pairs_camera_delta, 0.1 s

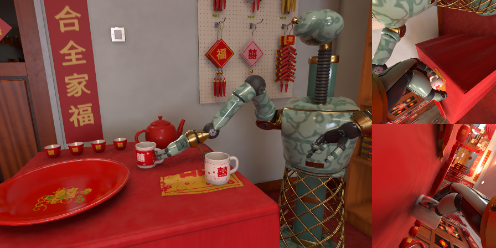R -92 111 803, -73 33 60, -57 19 -80, 0, tips 13 39 102, 18 46 105, 3 42 106. L 349 86 594, -71 68 -16, 26 4 -96, 30, tips 13 -10 105, 13 -69 105, 6 -37 62. Camera 327, -3 -97 -22

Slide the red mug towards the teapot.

R: position x=+22 y=+2 z=-9 rotation rx=-0.4 ry=+0.1 rz=-0.3 thumb thumb_x=+4 thumb_y=+3 thumb_z=-1 index index_x=-2 index_y=-16 index_z=-7 middle middle_x=+0 middle_y=-3 middle_z=-1 | L: position x=+0 y=+0 z=+0 grip=+1 thumb thumb_x=+0 thumb_y=+0 thumb_z=+0 index index_x=+0 index_y=+0 index_z=+0 middle middle_x=+0 middle_y=+0 middle_z=+0
